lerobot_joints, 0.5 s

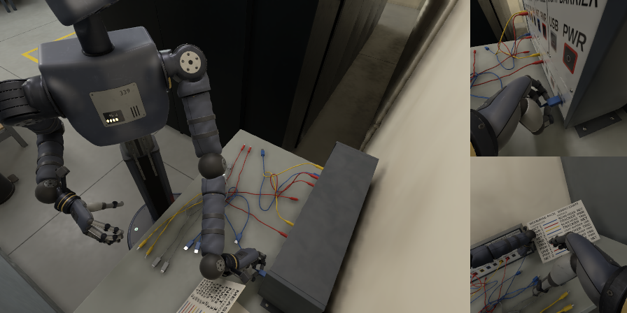R joints -43 8 8 138 74 -43 -2, 313 -116 242, 22 86 -46, 97 -14 20, 96, tips 15 -12 123, 21 106 124, 4 106 125, -13 107 122, -28 104 102. L joints 38 -1 -35 44 -24 -96 160, 604 238 52, 46 28 -84, 51 -86 0, 3, tips 13 -34 106, 18 -60 109, 7 -45 62, -10 -42 56, -22 -42 51. Torso joints 882. Base. Camera 777 26 979, -56 30 -77, 44 90 3
{"right_j1.pos": -42.9, "right_j2.pos": 7.5, "right_j3.pos": 8.5, "right_j4.pos": 137.6, "right_j5.pos": 73.6, "right_j6.pos": -43.1, "right_j7.pos": -2.2, "right_grip.pos": 100, "right_thumb_x.pos": 15.0, "right_thumb_y.pos": -12.1, "right_thumb_z.pos": 123.0, "right_index_x.pos": 21.1, "right_index_y.pos": 105.7, "right_index_z.pos": 124.2, "right_middle_x.pos": 4.0, "right_middle_y.pos": 106.4, "right_middle_z.pos": 125.3, "right_ring_x.pos": -12.5, "right_ring_y.pos": 106.8, "right_ring_z.pos": 121.6, "right_little_x.pos": -28.2, "right_little_y.pos": 104.4, "right_little_z.pos": 102.2, "left_j1.pos": 37.7, "left_j2.pos": -1.0, "left_j3.pos": -35.1, "left_j4.pos": 44.1, "left_j5.pos": -24.2, "left_j6.pos": -96.3, "left_j7.pos": 159.7, "left_grip.pos": 3, "left_thumb_x.pos": 13.1, "left_thumb_y.pos": -34.5, "left_thumb_z.pos": 105.9, "left_index_x.pos": 18.2, "left_index_y.pos": -60.3, "left_index_z.pos": 108.8, "left_middle_x.pos": 6.6, "left_middle_y.pos": -44.7, "left_middle_z.pos": 62.3, "left_ring_x.pos": -10.5, "left_ring_y.pos": -42.1, "left_ring_z.pos": 56.3, "left_little_x.pos": -21.9, "left_little_y.pos": -41.8, "left_little_z.pos": 51.1, "t1.pos": 881.8, "forward.pos": 0.0, "left.pos": 0.0, "turn_left.pos": 0.0}

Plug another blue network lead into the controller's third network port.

{"right_j1.pos": -42.2, "right_j2.pos": 7.3, "right_j3.pos": 8.1, "right_j4.pos": 137.4, "right_j5.pos": 72.5, "right_j6.pos": -43.4, "right_j7.pos": -1.3, "right_grip.pos": 100, "right_thumb_x.pos": 14.9, "right_thumb_y.pos": -12.0, "right_thumb_z.pos": 123.1, "right_index_x.pos": 21.1, "right_index_y.pos": 105.6, "right_index_z.pos": 124.3, "right_middle_x.pos": 3.9, "right_middle_y.pos": 106.3, "right_middle_z.pos": 125.3, "right_ring_x.pos": -12.6, "right_ring_y.pos": 106.7, "right_ring_z.pos": 121.6, "right_little_x.pos": -28.2, "right_little_y.pos": 104.3, "right_little_z.pos": 102.2, "left_j1.pos": 39.8, "left_j2.pos": -1.4, "left_j3.pos": -34.6, "left_j4.pos": 39.9, "left_j5.pos": -23.9, "left_j6.pos": -93.9, "left_j7.pos": 159.8, "left_grip.pos": 0, "left_thumb_x.pos": 20.9, "left_thumb_y.pos": -57.6, "left_thumb_z.pos": 89.9, "left_index_x.pos": 23.3, "left_index_y.pos": -36.2, "left_index_z.pos": 91.3, "left_middle_x.pos": 6.6, "left_middle_y.pos": -44.7, "left_middle_z.pos": 62.2, "left_ring_x.pos": -10.7, "left_ring_y.pos": -42.4, "left_ring_z.pos": 56.1, "left_little_x.pos": -21.3, "left_little_y.pos": -40.9, "left_little_z.pos": 51.6, "t1.pos": 881.8, "forward.pos": -0.1, "left.pos": 0.0, "turn_left.pos": 0.0}
